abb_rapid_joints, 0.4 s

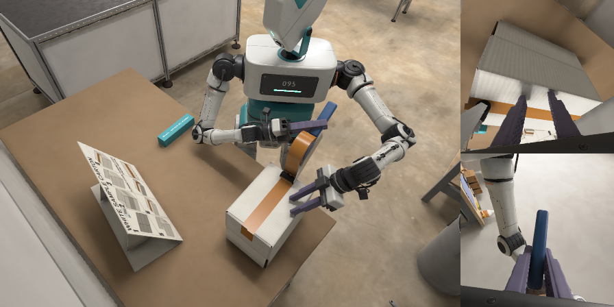R joints 17 18 -38 131 -85 33 -110, 306 115 1130, 4 94 33, 45 -32 84, 22. L joints 79 28 -63 78 99 -82 -42, 541 28 990, 0 -59 -81, 100 0 1, 39. Torso joints 327. Base. Camera 1043 -171 1853, -63 -2 -78, -7 100 3
T_ROB_R: MoveAbsJ [16.8,17.9,-38.0,130.5,-84.7,33.3,-110.2], vmax, fine, tool0;
T_ROB_R: g_MoveTo 21.7;
T_ROB_L: MoveAbsJ [78.7,27.9,-62.6,78.4,99.5,-82.2,-42.0], vmax, fine, tool0;
T_ROB_L: g_MoveTo 39.2;
Set_torso [326.7];
Set_base [0.0,0.0,0.0];

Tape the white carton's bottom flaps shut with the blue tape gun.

T_ROB_R: MoveAbsJ [15.1,16.8,-43.9,132.7,-93.4,30.9,-107.5], vmax, fine, tool0;
T_ROB_R: g_MoveTo 0.0;
T_ROB_L: MoveAbsJ [78.2,27.5,-63.4,78.2,98.6,-82.0,-42.0], vmax, fine, tool0;
T_ROB_L: g_MoveTo 39.4;
